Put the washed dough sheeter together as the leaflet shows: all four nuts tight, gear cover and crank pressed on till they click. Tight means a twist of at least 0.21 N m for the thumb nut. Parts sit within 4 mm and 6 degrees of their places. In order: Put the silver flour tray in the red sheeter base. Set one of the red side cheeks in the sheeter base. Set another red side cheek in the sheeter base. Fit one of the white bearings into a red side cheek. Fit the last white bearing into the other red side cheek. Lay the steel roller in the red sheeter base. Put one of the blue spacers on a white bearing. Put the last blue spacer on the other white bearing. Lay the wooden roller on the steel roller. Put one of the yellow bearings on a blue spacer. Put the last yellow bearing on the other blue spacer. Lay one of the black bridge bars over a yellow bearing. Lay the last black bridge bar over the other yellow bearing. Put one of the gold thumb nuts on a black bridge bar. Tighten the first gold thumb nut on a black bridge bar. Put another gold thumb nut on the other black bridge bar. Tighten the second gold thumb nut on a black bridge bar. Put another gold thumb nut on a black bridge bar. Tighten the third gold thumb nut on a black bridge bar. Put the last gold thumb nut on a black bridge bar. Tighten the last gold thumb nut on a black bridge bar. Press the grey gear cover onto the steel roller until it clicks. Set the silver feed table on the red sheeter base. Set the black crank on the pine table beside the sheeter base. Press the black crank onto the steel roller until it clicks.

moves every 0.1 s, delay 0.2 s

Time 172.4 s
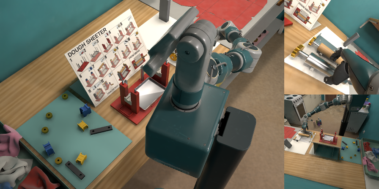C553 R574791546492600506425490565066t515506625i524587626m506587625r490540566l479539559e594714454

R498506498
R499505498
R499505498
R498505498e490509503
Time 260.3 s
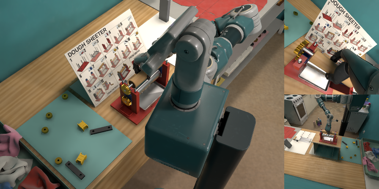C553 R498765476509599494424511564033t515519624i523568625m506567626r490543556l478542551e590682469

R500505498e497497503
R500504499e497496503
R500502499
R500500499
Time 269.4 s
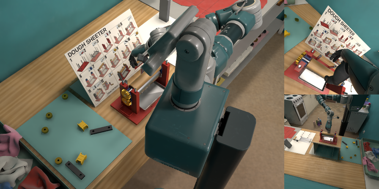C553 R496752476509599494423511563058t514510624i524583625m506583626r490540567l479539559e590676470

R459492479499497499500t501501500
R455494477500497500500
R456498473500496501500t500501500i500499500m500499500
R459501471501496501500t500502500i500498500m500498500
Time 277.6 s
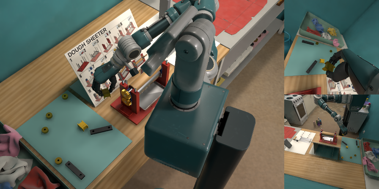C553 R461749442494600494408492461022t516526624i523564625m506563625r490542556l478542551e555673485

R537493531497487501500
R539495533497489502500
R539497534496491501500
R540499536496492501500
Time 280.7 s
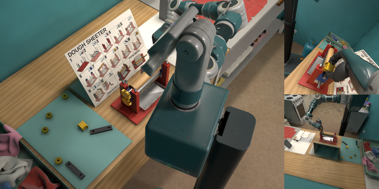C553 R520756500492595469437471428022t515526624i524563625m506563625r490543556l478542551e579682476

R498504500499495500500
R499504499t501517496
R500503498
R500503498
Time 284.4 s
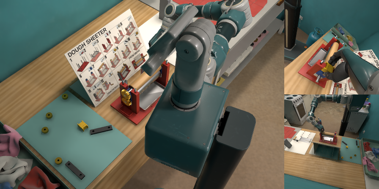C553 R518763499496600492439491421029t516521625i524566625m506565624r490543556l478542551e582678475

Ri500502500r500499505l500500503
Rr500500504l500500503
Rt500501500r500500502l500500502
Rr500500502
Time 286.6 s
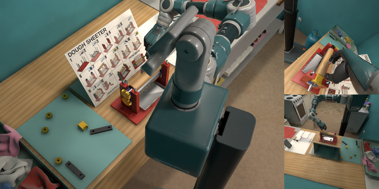C553 R511750492496600492439491421042t515518625i524575625m506575626r490540566l479539560e586678473

R457498465501503500500
R458498464501503500500
R461499463501503500500
R463499463
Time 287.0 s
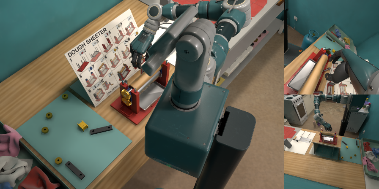C553 R495749479496600493437492423042t515518625i524575625m506575626r490540566l479539560e581677476

R463500464501502501500
R461501466501503501500
R459504467m500501500
R459509469500502500500
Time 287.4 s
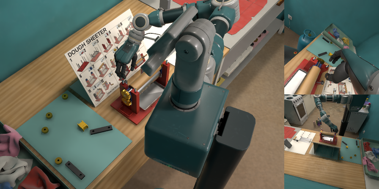C553 R480749465496600494435493425042t515518625i524575625m506575626r490540566l479539560e571677480

R459515471t500499500i500501501
R460519472e452502510
R460520472501501501500i500501500m500501500e450501507
R459519473501502501500e449503504
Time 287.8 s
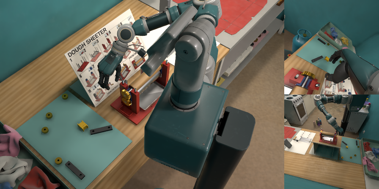C553 R463752453497600495432494427043t515518625i524575625m506576626r490540566l479539560e555679485

R459521473t500499500i500501500e448508500
R461523476e451510497
R465527478500501501500
R472534481
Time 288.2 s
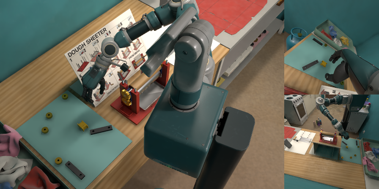C553 R447761442497600495431494428045t515517625i524576625m506577626r490540566l479539560e533681487

R477538484
R483541488
R487540492e478526489
R491532494
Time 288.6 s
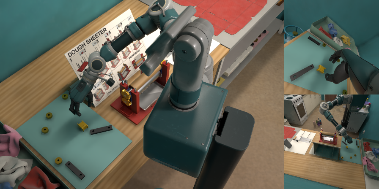C553 R434774434496600495431494428046t515516625i524577626m506577626r490540566l479539560e516687483

R494521495
R498511495
hold
hold
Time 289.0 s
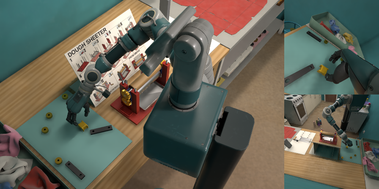C553 R430787432496600495431494428046t515516625i524577626m506577626r490540566l479539560e509696480

hold
R500499499
hold
hold
hold
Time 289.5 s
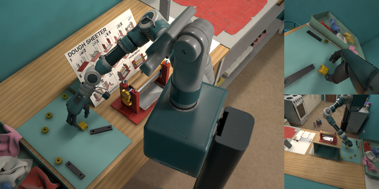C553 R430788431496600495431493428046t515516625i524577626m506577626r490540566l479539560e509697479

hold
hold
R501499499
hold
hold
R501500498
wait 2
R501502498
R501506498501500500500
R502512498
R501515498502501499500
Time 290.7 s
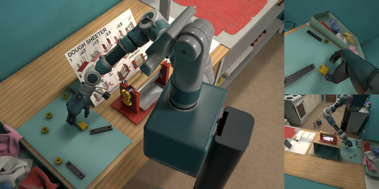C553 R430789431496600495431493428046t515516625i524577626m506577626r490540566l479539560e509697479

R501517499
R501516499
R502514499
R502509499
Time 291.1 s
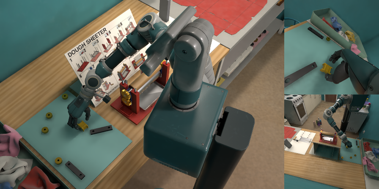C553 R430793431497600497430495429046t515516625i524577626m506577626r490540566l479539560e507700478

R501504499
hold
hold
hold
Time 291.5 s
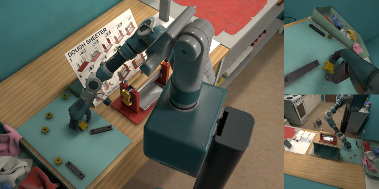C553 R430799432497600497430495429046t515516625i524577626m506577626r490540566l479539560e508703477

Rt500506500i500494500m500494500
hold
Rt500506500i500494500m500494500
Rt500505500i500494500m500494500
Rt500505500i500494500m500494500
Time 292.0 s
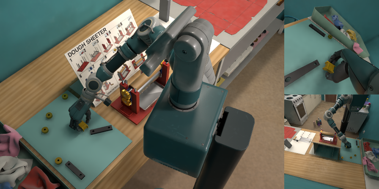C553 R430799431497600497430495429036t515521625i524572626m506572626r490540566l479539560e508703477

Rt500505500i500493500m500494500
Rt500505500i500493500m500494500
Rt500504499i499497499m500498499
Rt501511497i499496498m500496498r500500498l500500499
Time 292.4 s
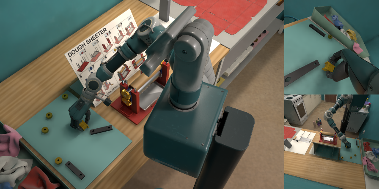C553 R430799431497600497430495429025t515525625i524565626m506565626r490540566l479539560e507703477

Rt502518495i498494498m499494497r500500497l500500497
Rt502519494i499492497m499492496r500500497l501500497
Ri499490497m499491496r500500497
Rr500500497l501501497
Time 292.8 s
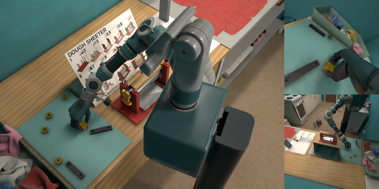C553 R430799431497600497430495429023t515527624i524565626m506565626r490540564l479539558e508703477

Rm500491497r500500497
hold
Rt501518495r500500497l500500498
R501492499e500494502
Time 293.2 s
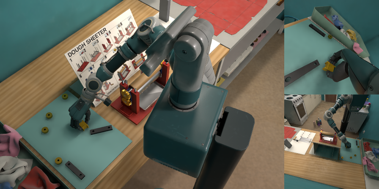C553 R430799431497600497430495429022t515527624i524565625m506565625r490540560l479540554e508703477

R501483499e501487505
R501471499r500501498l500501499e503479508
R503464498e506476509
R506458501499499500500e514474511
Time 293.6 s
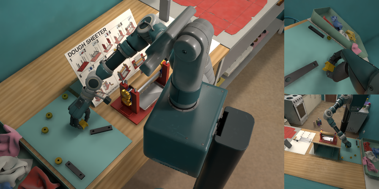C553 R430795432497600497430495429022t515527624i524564625m506565625r490540558l479540553e507700478

R512457505498499500500t502518495r499501499l500501499e523477512
R520460510497499501500e534483513
R525463512495499501500e539488511
R530465513495498501500r500502499e544491509
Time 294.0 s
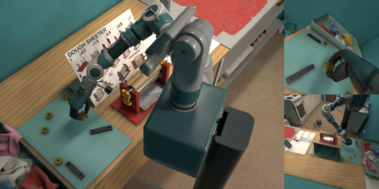C553 R433778433496600495431494428022t515527624i524564625m506565625r490542556l479541551e512690482

R531464514495498501500
R533466515495498500500
R533467516495499500500
R536472516495498500500
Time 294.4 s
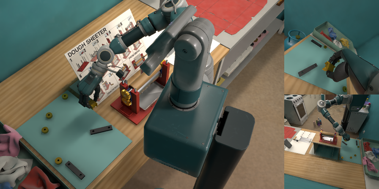C553 R444766438494599489432488427022t515527624i524564625m506565625r490543556l478542551e530685486

R538477518494497500500
R541483519494496500500
R543487520494496500500
R546490519494496500500
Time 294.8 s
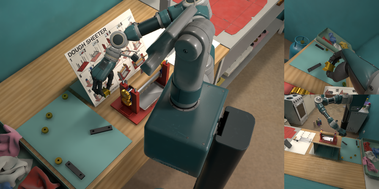C553 R458754446494598482434483427022t515527624i524564625m506565625r490543556l478542551e548682486

R544493519494496500500
R537503516496497500500
R526512513497498500500
R516518508
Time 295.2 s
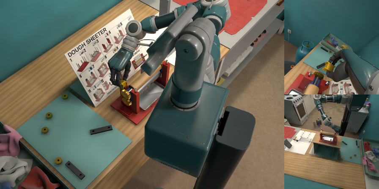C553 R477750455495596473439475425022t515527624i524564625m506565625r490543556l478542551e565679483

R509518505
R505512501
hold
hold
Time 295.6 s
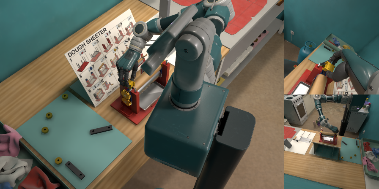C553 R483756458495595471440474425022t515527624i524564625m506565625r490543556l478542551e567678482

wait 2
R500500499
R501502500500501500500
R501504500500502500500
R502505500500502500500
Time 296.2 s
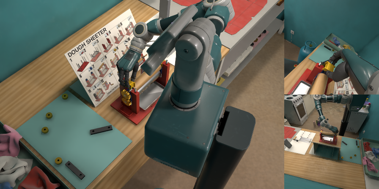C553 R484757459495596471440474425022t515527624i524564625m506565625r490543556l478542551e567679482

R501505499
R501504499
R500503499
hold
